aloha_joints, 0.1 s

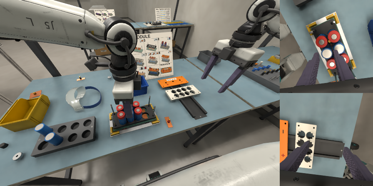R joints 122 80 -102 104 -80 108 -65, 379 -443 150, 0 0 -100, -100 0 0, 92. L joints 124 4 -108 97 -57 73 -23, 365 -44 113, 0 -1 -100, 96 -26 0, 38. Torso joints 305. Base. Camera 148 -23 426, 68 -20 -71, -28 -96 0
[2.163, 0.069, -1.887, 1.694, -0.987, 1.274, -0.397, 0.30, 2.126, 1.404, -1.772, 1.815, -1.395, 1.885, -1.137, 0.72, 0.305, 0.000, 0.000, 0.000]

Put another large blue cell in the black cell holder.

[2.194, 0.116, -1.859, 1.706, -0.963, 1.319, -0.416, 0.30, 2.127, 1.403, -1.772, 1.816, -1.395, 1.885, -1.136, 0.72, 0.305, 0.000, 0.000, 0.000]
